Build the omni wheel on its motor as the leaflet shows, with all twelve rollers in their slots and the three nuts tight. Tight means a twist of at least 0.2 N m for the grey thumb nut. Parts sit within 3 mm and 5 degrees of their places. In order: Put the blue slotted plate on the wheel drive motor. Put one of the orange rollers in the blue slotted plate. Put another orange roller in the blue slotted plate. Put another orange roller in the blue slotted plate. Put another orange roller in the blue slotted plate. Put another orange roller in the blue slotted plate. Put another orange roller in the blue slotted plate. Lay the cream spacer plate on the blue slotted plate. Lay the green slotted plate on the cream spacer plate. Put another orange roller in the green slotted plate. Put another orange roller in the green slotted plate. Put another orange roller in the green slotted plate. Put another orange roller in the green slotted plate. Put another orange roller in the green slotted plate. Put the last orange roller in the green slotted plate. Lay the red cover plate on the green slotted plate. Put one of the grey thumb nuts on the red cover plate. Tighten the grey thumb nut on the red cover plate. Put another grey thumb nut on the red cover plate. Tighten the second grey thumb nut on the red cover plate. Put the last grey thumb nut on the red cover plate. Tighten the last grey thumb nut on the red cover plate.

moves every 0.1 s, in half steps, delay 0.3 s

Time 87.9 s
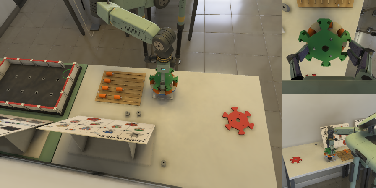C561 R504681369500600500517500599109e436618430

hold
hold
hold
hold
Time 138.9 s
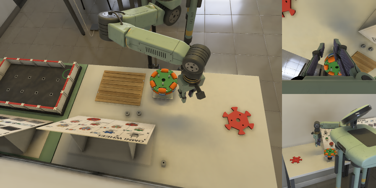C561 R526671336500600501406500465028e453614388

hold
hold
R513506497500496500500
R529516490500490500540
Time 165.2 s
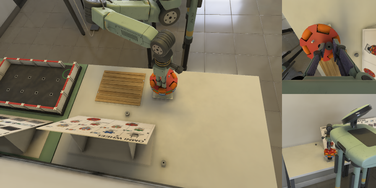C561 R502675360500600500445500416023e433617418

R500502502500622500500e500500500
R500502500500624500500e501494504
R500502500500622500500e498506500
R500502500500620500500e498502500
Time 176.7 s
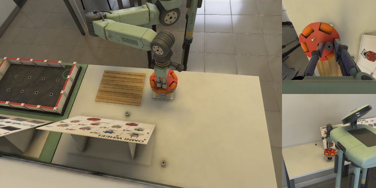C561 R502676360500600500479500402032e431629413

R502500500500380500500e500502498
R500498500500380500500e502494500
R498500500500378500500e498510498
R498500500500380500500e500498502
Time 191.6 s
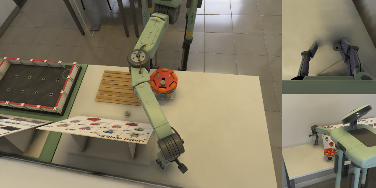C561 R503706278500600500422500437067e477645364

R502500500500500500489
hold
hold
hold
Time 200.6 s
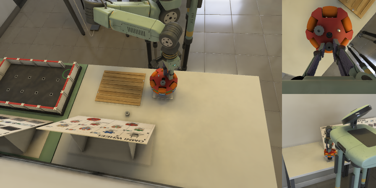C561 R510676370501600500475500597023e433616418

hold
R500500500500500500500
hold
hold
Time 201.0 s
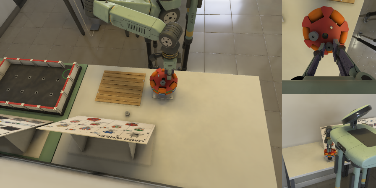C561 R510676370501600500507500600023e435611420

hold
R500500500500500500514
R500500500500500500509
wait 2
R500500500500496500500
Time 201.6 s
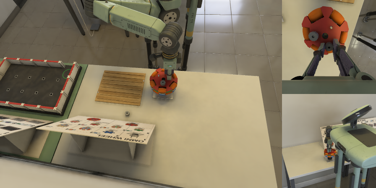C561 R510676370501600500507500600026e435611420

R498496500500460502500
R498492500500416502500
R500492500500388500500e485558474
R500498502502384500500e485564472
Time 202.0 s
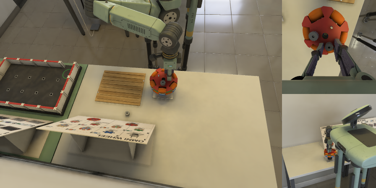C561 R510676370501600500504500600032e435611420

R500500502500382500500
R500502500500382500500
R502502500500382500500e499526485
R502502500500382502500
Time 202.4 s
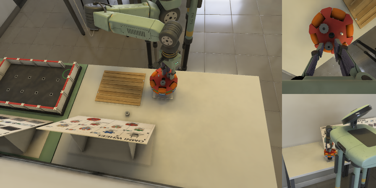C561 R510675370500600500432500574032e432621415

R500500502500380502500e500500498
R500500500500380500500e500504498
R500500500500382500500e501490504
R500500500500382500500e500498502
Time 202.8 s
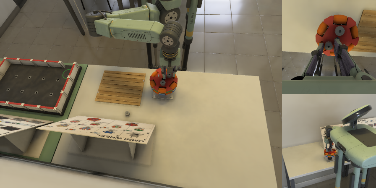C561 R510675370500600500400500498032e431629412

R500500500500384500500e502496500
R500500500500380500500e500504498
R500500500500380500500e500504498
R500500500500380500500e500500500
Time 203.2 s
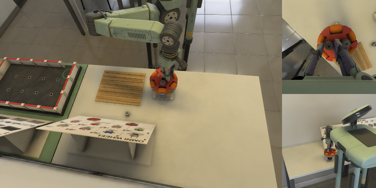C561 R510675370500600500434500424032e431628412

R500502500500382500500e500504498
R500502500500380500500e502492502
R500500500500382500500e500504498
R498498500500382500500e502498500
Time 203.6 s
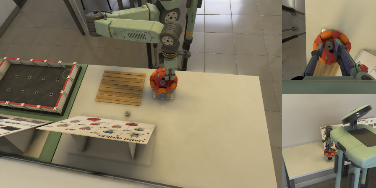C561 R510675370500600500514500401032e431629412

R500500500500380500500e500504498
R500498500500382500500e502494500
R500498500500382500500e502494500
R500500500500380500500e500500500
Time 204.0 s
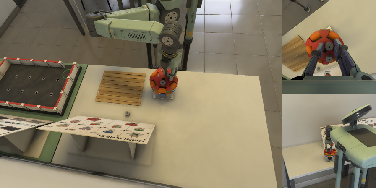C561 R510675370500600500583500445032e431629412

R500500500500380500500
R502500498500386500468
R500500498500418500500
R500502500500462502500
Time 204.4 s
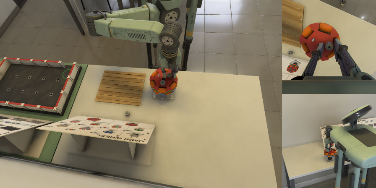C561 R510675370500600500597500525032e431629412

hold
R500500500
hold
hold
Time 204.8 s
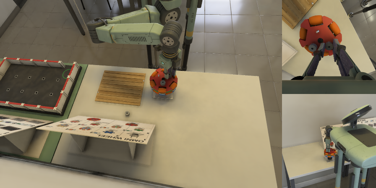C561 R510675370500600500575500567023e432636408

hold
R500500500500502500500
R500500500500538500500e500476510
R500500500500584500500
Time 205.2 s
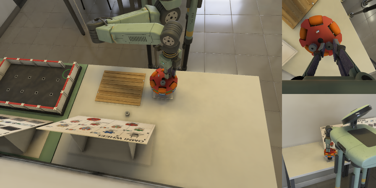C561 R510675370500600500575500567023e432636408

R500500500500614500500
R498502500500622500500
R500502500500622500500e504438529
R500502500500620500500
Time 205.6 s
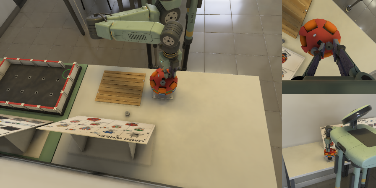C561 R510675370499600500594501534023e432631410

R500502500500622500500e506456522
R498500500498622500500e503480513
R498500502498620500500e497504503
R498500502500624500500e498504502
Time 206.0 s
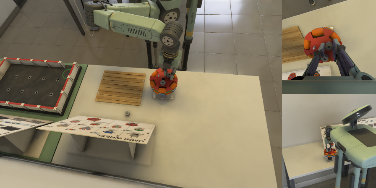C561 R510675370500600500587501451023e433619415

R498500502500624500500e499498504
R498500502500622500500e500502502
R498500502500620500500e500504500
R498500502500620502500e500502498
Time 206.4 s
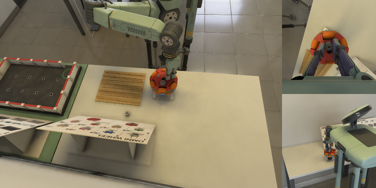C561 R510675370500600500519500402023e433617417

R498500502500622502500e500500500
R498500500500622500500e502494502
R498500500500620500500e500498500
R498500500500622502500e498502498
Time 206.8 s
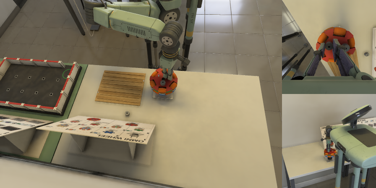C561 R510675370500600500438500421023e433617417

R498500500500620500500e502502498
R498502502500620500500e500502500
R498502502500620500500e500500502
R498500502502622500500e500504498
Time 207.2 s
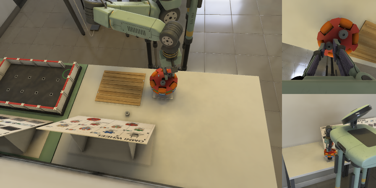C561 R510675370500600500400500496023e433617417

R498500502502622500500e500504498
R498500500500620500500e502496500
R498500502500622500500
R500500502500618500500e508474510
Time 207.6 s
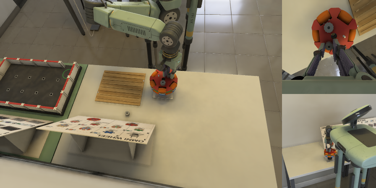C561 R510675370500600500431500573023e433617417

R500500502500584500500e502498500
R500500502500536500500
hold
hold
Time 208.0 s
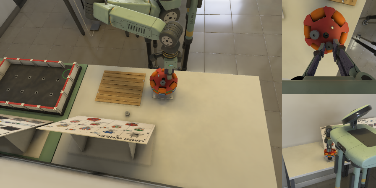C561 R510675370500600500509500600023e434613419

R500500502502498500514
R500500502502498500509
hold
hold
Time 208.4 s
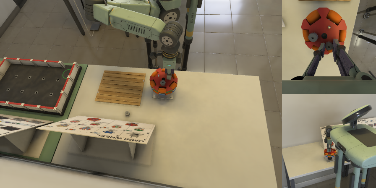C561 R510675370500600500516500599023e434614418

R500500500500496500500
R500500498500462500500
R500500498500416500500
R500500498500384500500e488564471
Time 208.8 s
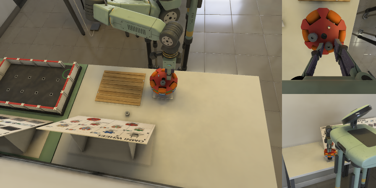C561 R510675370500600500516500599032e434614418

R498500500500378500500
R500502500500376500500
R500500500500378500500e499526487
R500500502500378500500e499512496
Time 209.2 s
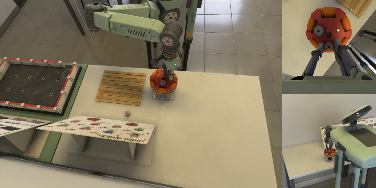C561 R510675370500600500457500590032e432621415

R500500502500380500500e500498502
R500502500500380500500e499494504
R500502500500378500500e500498502
R500500502500378500500e500502500
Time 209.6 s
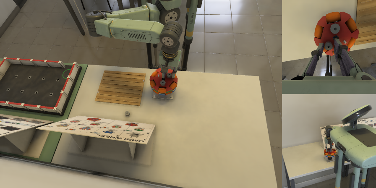C561 R510675370500600500404500526032e431629412

R502498502500378500500e499510496
R500498500500378500500e500498500
R500500498500380500500e500502498
R500500500500378500500e499494504
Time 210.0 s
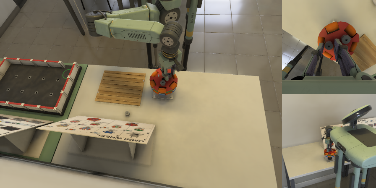C561 R510675370500600500418500443032e431629412

R500500500500380500500e500498502
R498500500500380500500e500500502
R500500500500380500500e500498502
R500500500500376500500e502500498
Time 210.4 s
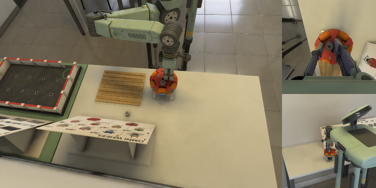C561 R510675370500600500491500400032e431629412

R500500500500376500500e502496500
R500502498500378500500e501510494
R500500498500378500500e500502498
R500500498500380500500e500502498
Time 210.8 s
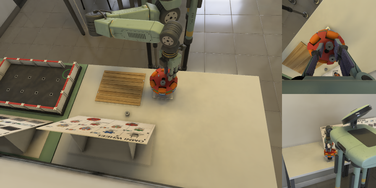C561 R510675370500600500569500428032e431629412

R500500500500380500500e502492502
R500500500500378500500
R500500500500384500468
R500500500500416500500
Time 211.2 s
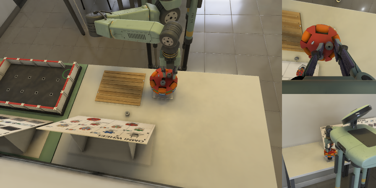C561 R510675370500600500600500507032e431629412

hold
R500500500500492502500
hold
hold
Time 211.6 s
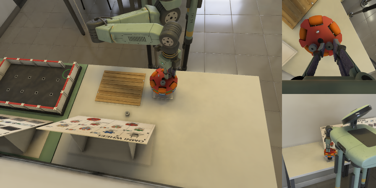C561 R510675370500600500573500568024e431636409

R500500500500504500500
R500500500500540500500e498476512
R500500502500584500500
R500500502500614500500
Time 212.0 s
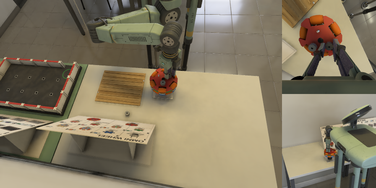C561 R510675370500600500572500569023e432636409

R500500502500620500500
R500500502500624500500e506436530
R500500502500622500500
R500500502500620500500e507464516
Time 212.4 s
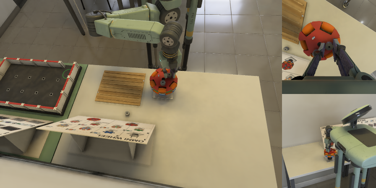C561 R510675370500600500599500516023e431629412

R500500502500622500500e504480509
R500500502500620500500e502498502
R500500502500622500500e502498502
R498500502500622500500e499498504
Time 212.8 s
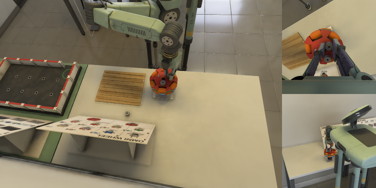C561 R510675370500600500576500435023e433618417

R498500502500622500500e498506498
R498500502500622500500e500502500
R498500502500622500500e500500502
R498500502500620500500e502500500
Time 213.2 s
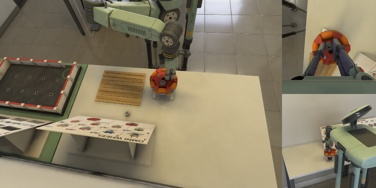C561 R510676370500600500501500400023e433617417

R498500500502620500500e500498500
R498500502502622500500e501504496
R498500502500624500500e500502500
R498500502500622500500e499498504
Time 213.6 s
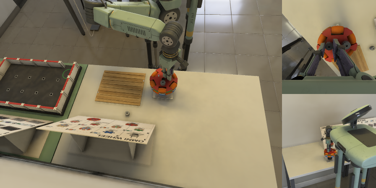C561 R510676370500600500425500433023e433617417

R496500501500622500500e502500500
R498500502502622500500e500502498
R498500502502620500500e498504498
R498500502500620500500e500504498
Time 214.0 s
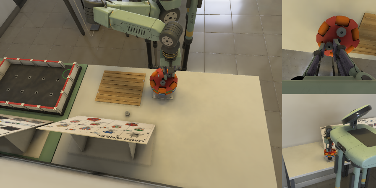C561 R510676370500600500401500514023e433617417

R497500503500622500500e501496504
R497500503500620500500e508478510
R497498503502616500500e505484507
R498498502502584500500
